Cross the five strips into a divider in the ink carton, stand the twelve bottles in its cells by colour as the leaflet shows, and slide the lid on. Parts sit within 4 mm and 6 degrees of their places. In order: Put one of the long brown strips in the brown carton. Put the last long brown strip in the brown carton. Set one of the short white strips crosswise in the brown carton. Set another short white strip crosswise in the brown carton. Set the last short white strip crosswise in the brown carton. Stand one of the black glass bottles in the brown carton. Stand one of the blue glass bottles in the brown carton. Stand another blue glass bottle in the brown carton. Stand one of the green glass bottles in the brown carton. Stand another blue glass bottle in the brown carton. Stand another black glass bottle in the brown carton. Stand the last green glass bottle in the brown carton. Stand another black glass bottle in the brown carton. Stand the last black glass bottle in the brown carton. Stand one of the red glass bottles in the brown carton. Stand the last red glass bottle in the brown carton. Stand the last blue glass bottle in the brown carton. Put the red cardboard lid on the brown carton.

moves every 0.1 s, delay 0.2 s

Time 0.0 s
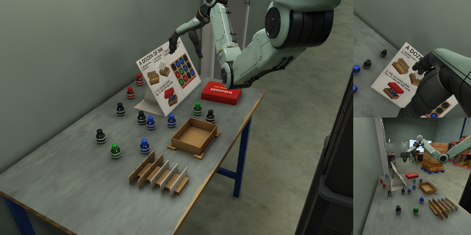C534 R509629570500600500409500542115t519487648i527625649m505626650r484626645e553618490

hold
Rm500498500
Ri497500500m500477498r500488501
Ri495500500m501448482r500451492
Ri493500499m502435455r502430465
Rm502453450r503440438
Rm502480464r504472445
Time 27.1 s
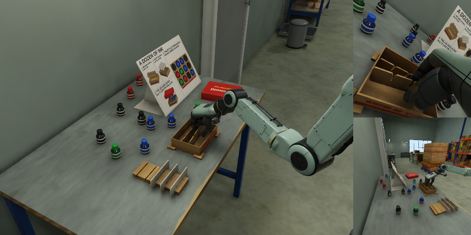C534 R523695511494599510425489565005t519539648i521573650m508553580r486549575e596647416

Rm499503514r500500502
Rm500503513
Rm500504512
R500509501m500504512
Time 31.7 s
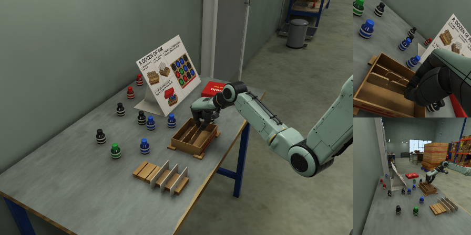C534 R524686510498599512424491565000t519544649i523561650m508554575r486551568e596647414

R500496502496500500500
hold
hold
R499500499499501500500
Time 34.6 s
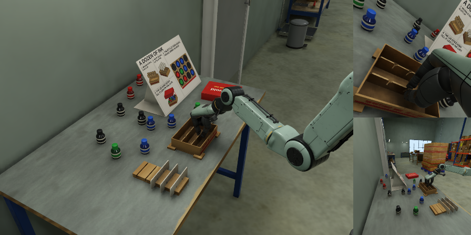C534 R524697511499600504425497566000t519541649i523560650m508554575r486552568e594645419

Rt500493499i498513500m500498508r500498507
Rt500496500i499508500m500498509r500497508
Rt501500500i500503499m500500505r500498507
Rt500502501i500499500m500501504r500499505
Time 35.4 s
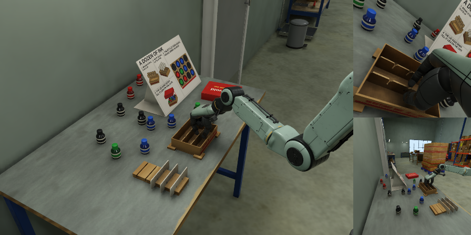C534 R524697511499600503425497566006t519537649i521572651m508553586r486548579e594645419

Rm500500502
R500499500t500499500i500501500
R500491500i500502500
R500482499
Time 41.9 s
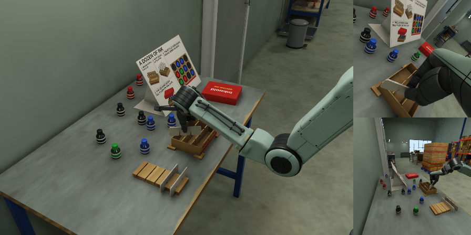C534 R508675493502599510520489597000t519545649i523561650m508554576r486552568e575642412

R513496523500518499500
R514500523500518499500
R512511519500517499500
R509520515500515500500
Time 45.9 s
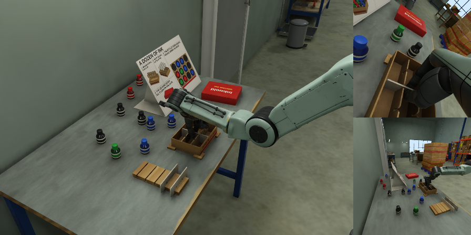C534 R519697512503600500565498576000t520540649i522563651m508554577r486552568e565631429

R500498500t500502500i500499499m500500505r500499505
R500490500t500503500
R500482498t500504500m500500502r500500502
R497482493500499500500
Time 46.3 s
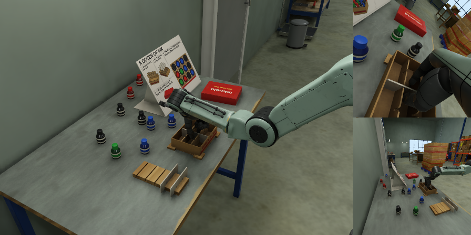C534 R518697512503600501565498576012t519535649i520578652m508552587r486548577e565631429

R495486487500497500500
R492490480500492499500
R490493475500487499500
R489494474501484500500
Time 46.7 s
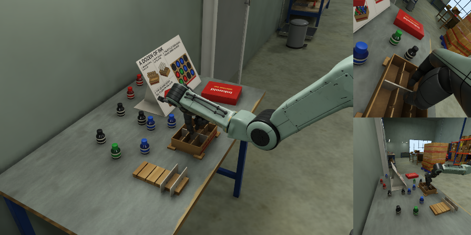C534 R517690509502600501563498577006t519538649i521575651m508552589r486548579e566632427

R489495474501482500500
R490495475501482500500
R490495475501482500500
R490496475500482500500
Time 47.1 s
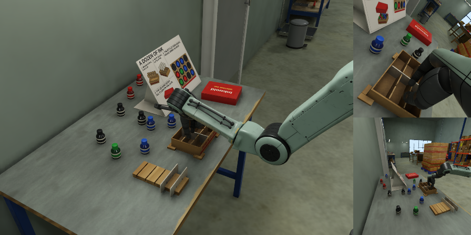C534 R512687497503600503543496590006t519538649i521574651m508552589r486548579e572639417

R490496475500482500500
R490496475501482500500
R490496476501482500500
R490495475500482501500
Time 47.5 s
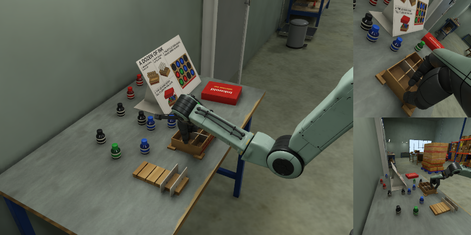C534 R508684486502600505517495598006t519538649i521574651m508552589r486548579e578644409

R490495475500482501500
R490496475501482501500
R490496476501482501500
R490495475500482501500
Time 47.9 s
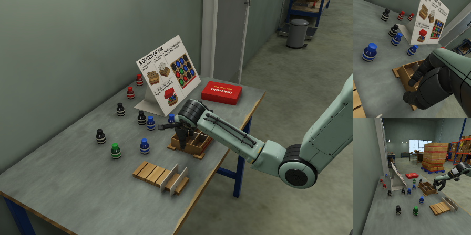C534 R503682475500600507488493599006t519538649i521574651m508552589r486548579e585647403

R490495476500482501500
R491496476501482501500
R490496475501482501500
R490499475500482501500
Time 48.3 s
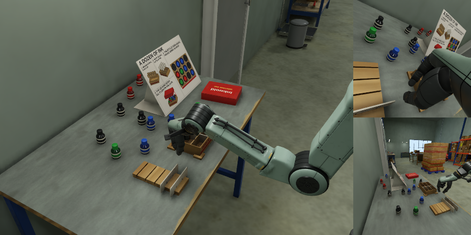C534 R498680464497600508461492592006t519538649i521574651m508552589r486548579e591649399

R490503477500482501500
R492512480500483501500
R494519483500485501500
R497522490499490501500
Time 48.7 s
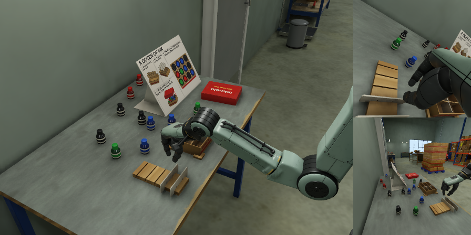C534 R494680453494599508437490577006t519538649i521574651m508552589r486548579e595650396

R499522496499494501500
R499513499
R500504500
hold
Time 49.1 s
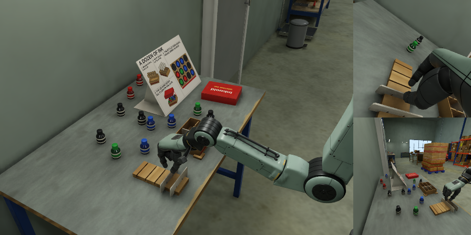C534 R492689448492599507425490566006t519538649i521574651m508552589r486548579e599651394

hold
R500507500
R500514500
R501516500
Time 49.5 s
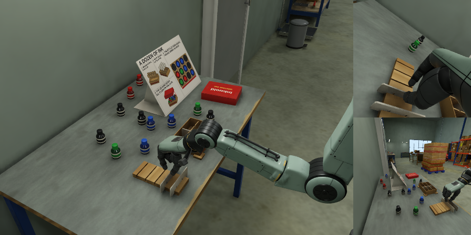C534 R491690448492599507425489565006t519538649i521574651m508552589r486548579e600651394

R501513500
R501508500
hold
hold
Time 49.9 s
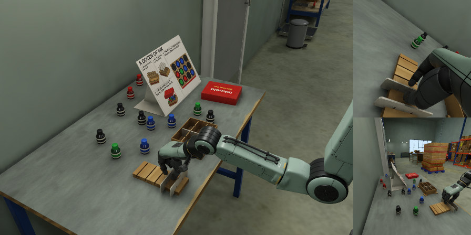C534 R492696448492599507425490565006t519538649i521574651m508552589r486548579e601651394

R500501500t500502500i501497500
Rt500505500i501493500
Rt500505500
Rt500505500i501493500
Rt500505500i501493500
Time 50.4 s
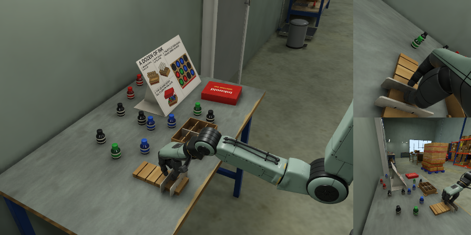C534 R492697448492599507425489565001t520541649i522570651m508552589r486548579e601651394

Rt500505500
Rt500505500
Rt501505498i501494498
Rt501510496i502488496m500500497r500501497
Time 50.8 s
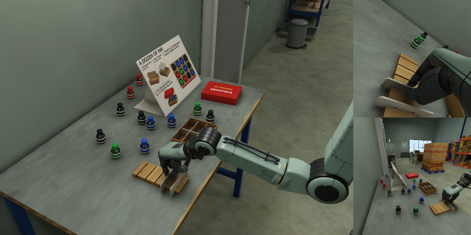C534 R492697448492599507425489565000t520546649i522565651m508552589r486548579e601651394

Rt502515494i503483493m500500496r500500496
Rt501515494
R500499500t501515494i502484494m500500496r500500497
R500491500m500500496r500500497
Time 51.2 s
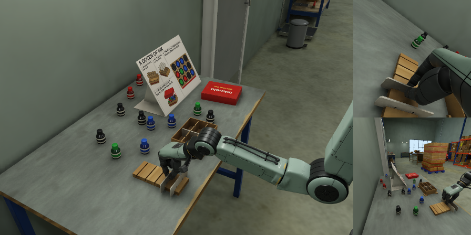C534 R492697448492599507425489565000t520547649i523563650m508552586r486548576e601651394

R500483501m500500496r500500497
R502481505500501500500t502515495m500500496r500501497
R505483511500504500500m500500496r500501497
R507486517500509499500
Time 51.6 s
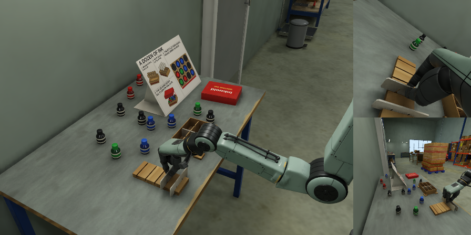C534 R492692448492599507425489566000t519546648i522562650m508552582r486548573e600651394

R508488521500514499500t502516495m500501497r500501497
R507490522499516499500
R507491521499517499500
R508492521500519499500m500501499r500502499
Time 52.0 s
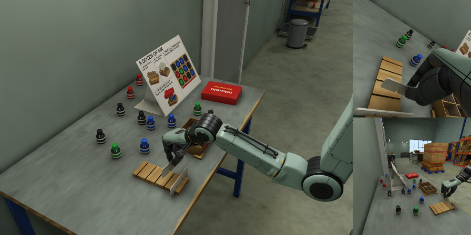C534 R495686456493599508437490577000t519546648i522562650m508553577r486550569e598650395

R508492521500519499500
R508492521500518499500
R507492522500518499500
R508493521499518499500
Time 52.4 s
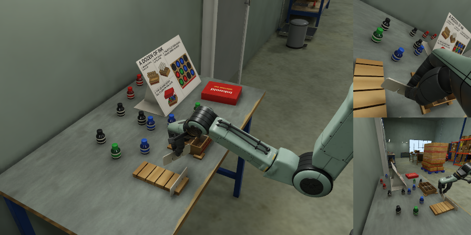C534 R499682466496600508461492592000t519547649i522563650m508554576r486552568e593649398

R508492521499518499500
R508492521499519499500
R508491521499519499500
R508492521500518499500
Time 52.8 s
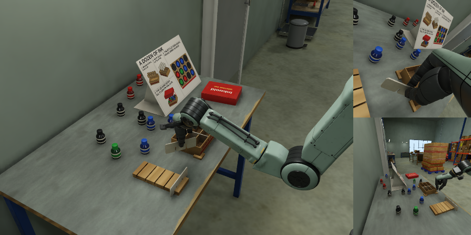C534 R503679475499600507488493599000t519547649i522563650m508554576r486552568e586647403

R507492521500518499500
R508492521499518499500
R508492522499518500500
R508492522499518500500
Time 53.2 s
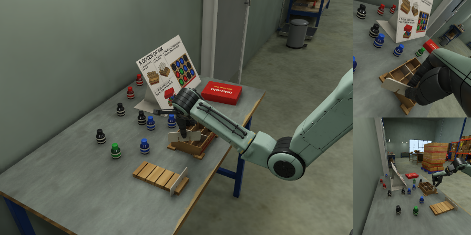C534 R506675485501600505516495598000t519547649i522563650m508554576r486552568e578644408

R508493522499518499500
R508496521499518500500
R508502521499518500500
R507511518500517500500
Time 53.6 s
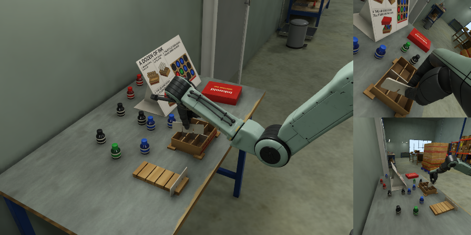C534 R510672494502600503543496590000t519547649i522563650m508554576r486552568e570638416

R506518514500515500500
R504521508500510500500
R501519503500505500500
R500512500
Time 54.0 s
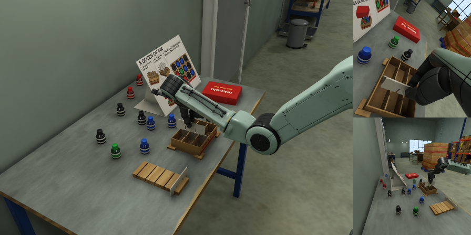C534 R513678502503600501564497577000t519547649i522563650m508554576r486552568e564633423

Rt503516494
hold
hold
R499502499502500499500
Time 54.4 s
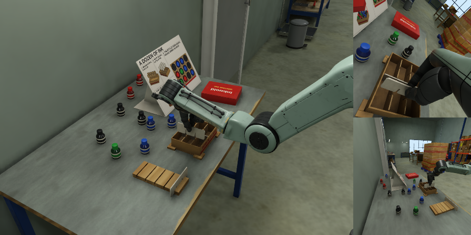C534 R513682502503600501566497575000t519547648i522563650m508554576r486552568e564632424

R499503498504500498500
R499504497504499498500
R498503498504499498500
hold
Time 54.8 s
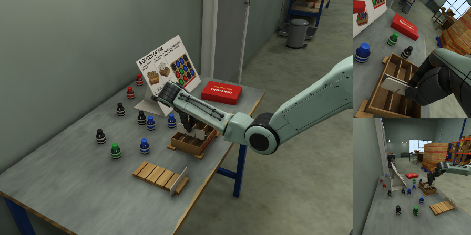C534 R513683501505600505566493575000t519547648i522563650m508554576r486552568e564633423

R500500500
hold
hold
R500505500
R500510500
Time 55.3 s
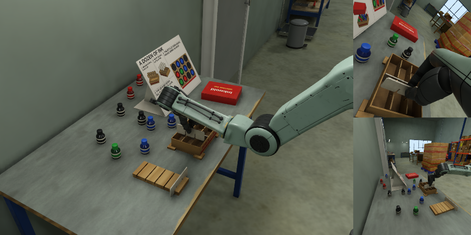C534 R513684501506600508565490575000t519547648i522563650m508554576r486552568e563633422

R500512500
R500514500
R501515500
R501516500
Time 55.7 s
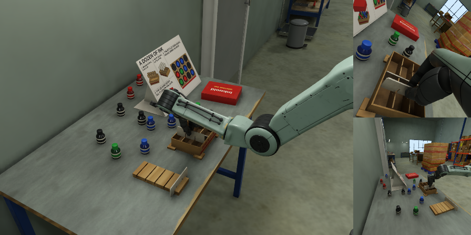C534 R513688501506600508565490575000t519547648i522563650m508554576r486552568e563633422

R500516500
R500514500
R500508500
hold
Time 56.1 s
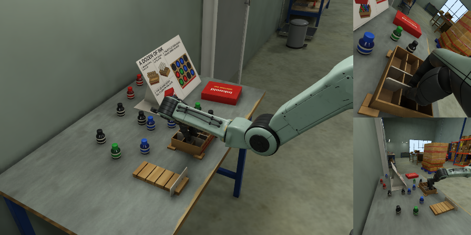C534 R513695501506600508565490575000t519547648i522563650m508554576r486552568e563633422

hold
R500501500t503512496i502489496
Rt501504499i501496499
R500502500t500499500i500501500
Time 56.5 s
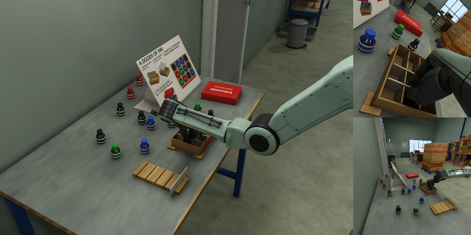C534 R513697501506600508565490575000t519547648i522563650m508554576r486552568e563633422

hold
Rt500499500
Rt500499500i500501500
Rt500497500i499503500
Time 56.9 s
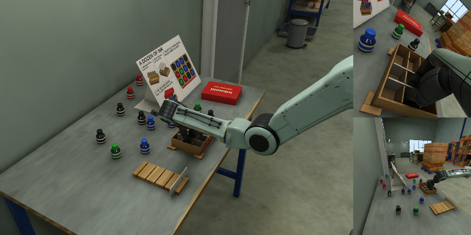C534 R513697501506600508565490575000t519545649i522565651m508554576r486552568e563633422

Rt500493500i498511500m500499504r500498503
Rt500492500r500497507
Rt500496500i499506499m500499509r500497508
Rt501500500m500500506r500498507
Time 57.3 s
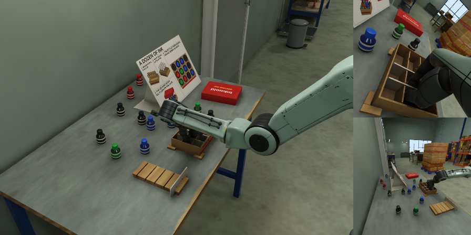C534 R513697501506600508565490575002t519540649i521571651m508553578r486551569e563633422

R500498500m500501505r500500505
R500490500m500500503
R500482499m500500503r500500502
R499481494500499500500
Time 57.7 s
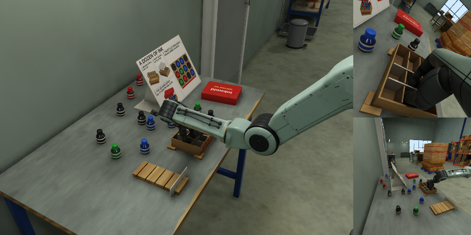C534 R513697501506600508565490575006t520539649i521574650m508553585r486549578e563633422

R497485487500497500500m499500502
R496490481500492500500
R496493477500487500500m500499502
R496494476500484500500
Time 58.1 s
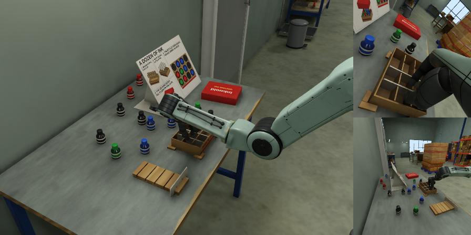C534 R512689497505600508562490578005t520539649i521574650m508553588r486548579e565634420

R496494477500482500500
R496495477500482499500
R496496477500482499500
R495496478500482500500
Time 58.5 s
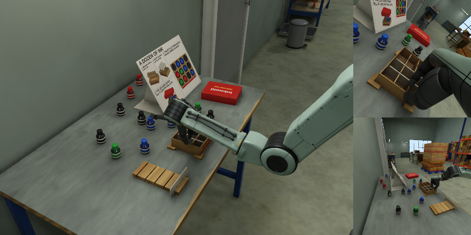C534 R510686487503599509540490591005t520539649i521574650m508552590r486548579e573641411

R496496477500482500500
R496496477499482500500
R496496478499482501500
R496495478500482501500
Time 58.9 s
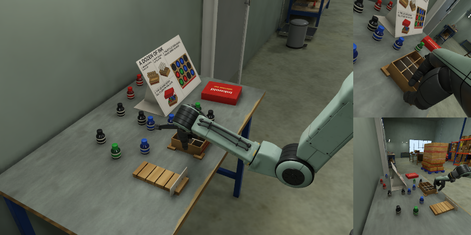C534 R507684476502599510513490599005t520539649i521574650m508552590r486548579e582646404

R496495477500482500500
R496496477500482500500
R496496478500482500500
R496495478500482500500
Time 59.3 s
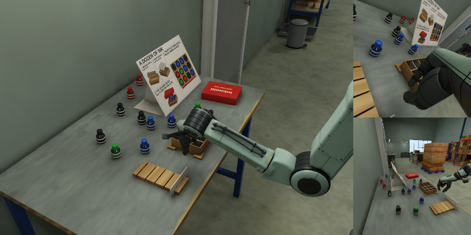C534 R505682466499599510485490598005t520539649i521574650m508552590r486548579e591649398

R495495478499482500500
R495496478499482501500
R496497478500482501500
R496500478500482500500
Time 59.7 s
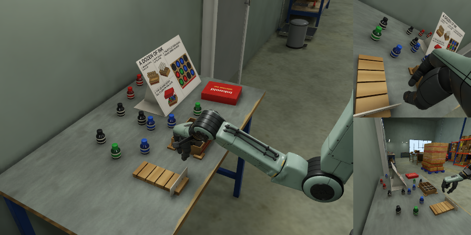C534 R503680456496599510458490590005t520539649i521574650m508552590r486548579e598650395

R496505478499483500500
R497512482499484501500
R498518487500485501500
R499521492500489500500
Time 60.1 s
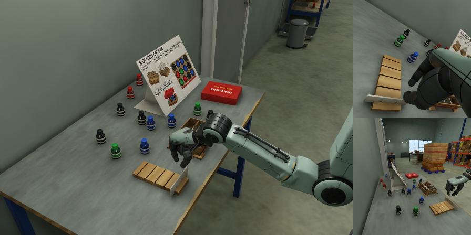C534 R501681446493599508436489576005t520539649i521574650m508552590r486548579e604651392

R500520496499494500500
R500512499499497501500
R500504500
R500501500500500500500
